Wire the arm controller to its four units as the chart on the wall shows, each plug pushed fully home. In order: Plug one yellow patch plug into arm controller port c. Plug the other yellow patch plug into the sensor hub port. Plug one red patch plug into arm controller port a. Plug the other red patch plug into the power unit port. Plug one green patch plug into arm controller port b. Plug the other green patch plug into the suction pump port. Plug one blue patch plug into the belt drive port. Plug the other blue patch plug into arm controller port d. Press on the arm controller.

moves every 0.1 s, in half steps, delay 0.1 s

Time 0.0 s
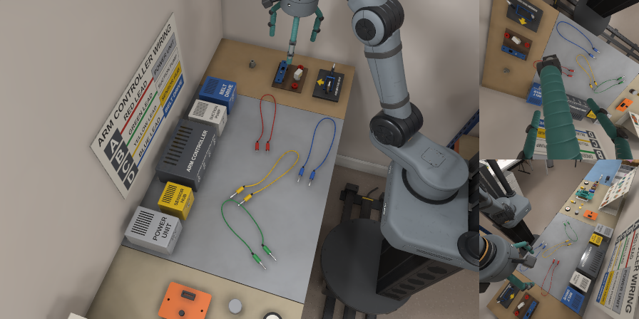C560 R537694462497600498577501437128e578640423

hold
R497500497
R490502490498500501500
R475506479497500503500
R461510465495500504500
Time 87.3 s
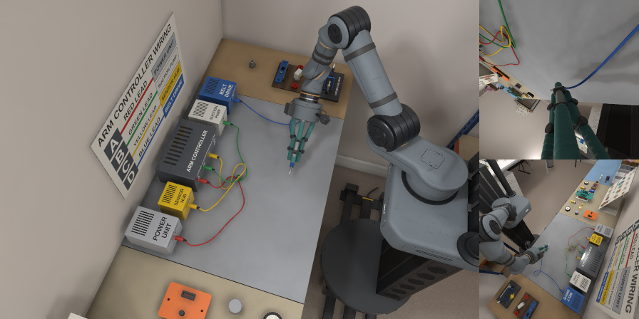C560 R542770410476571434524570567016e570662444

R443490512498552501500
R444492514500550500500e503488475
R443494515500550500500e498488466
R444496514500550500500
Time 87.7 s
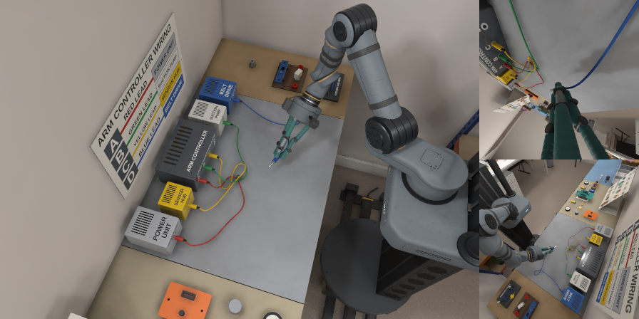C560 R530768413453571448548571552016e572658440

R446496515501550502500
R445496518501552502500
R446500515500552500500
R446502515502550499500
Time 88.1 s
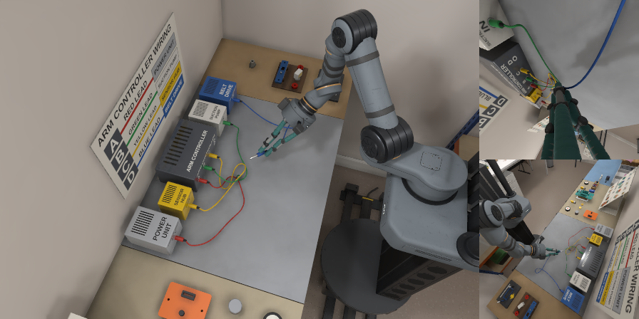C560 R518767416436571470564571530016e569656432

R447504517502550499500
R447506517502550499500e460504422
R447508517503552500500e457510414
R450512515503552500500e452514415
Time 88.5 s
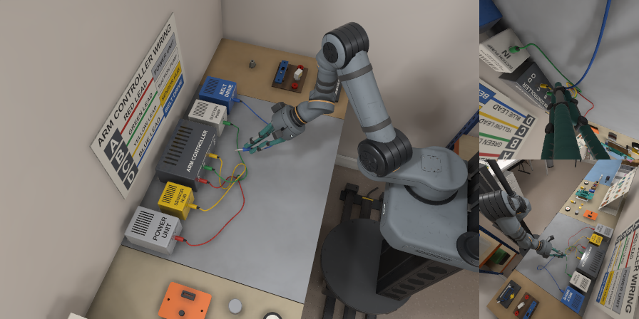C560 R506768420430571495571570504016e562657418

R453516518502544499500
R454520516502536499500
R460524511501522502500
R469522507501510502500
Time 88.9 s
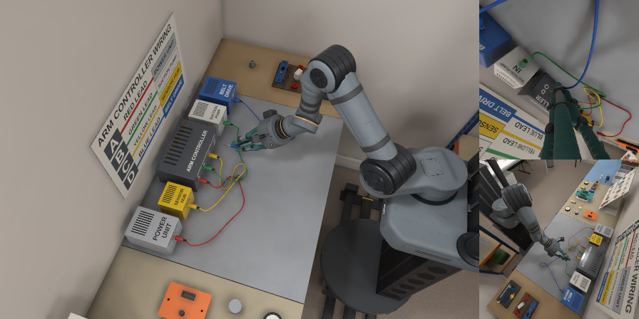C560 R496771423432571519569570481016e552660404

R483512504
hold
hold
hold
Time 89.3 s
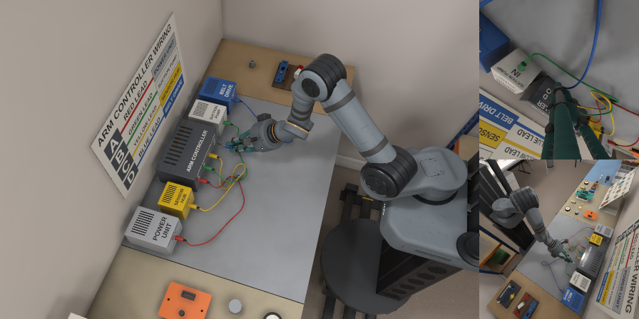C560 R492774424433571522567571478016e548664402

hold
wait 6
R494502502
R491502505
R488500504
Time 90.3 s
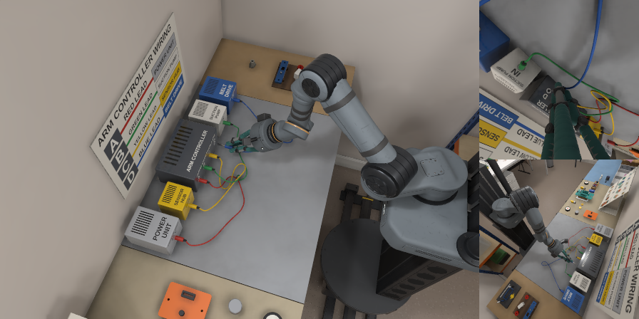C560 R491774424433571522567571478016e548664402

R485500504
R482500507
R481500508500502500500
R478500508
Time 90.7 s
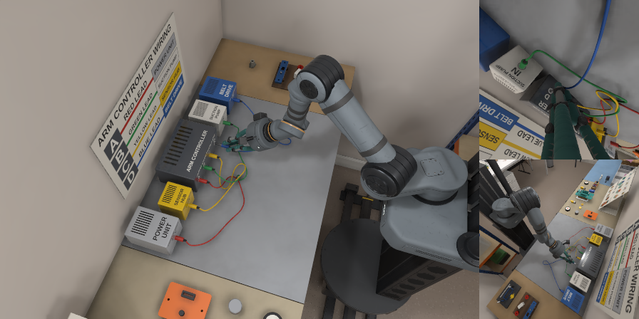C560 R488774425433571522567571478016e547665402

R478498508
R472494510
R468498511
R466496512
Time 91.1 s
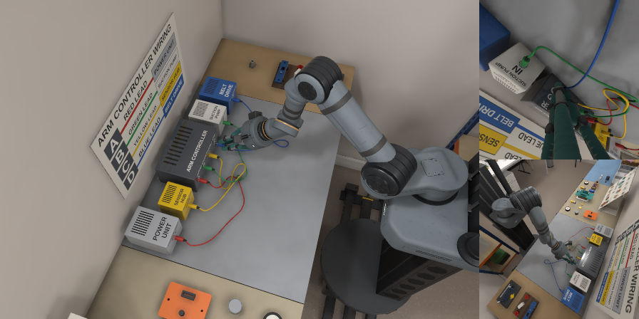C560 R485775426434572522568569477016e545665401

R460496514
R464498513
R481498508
R491498505504498505500
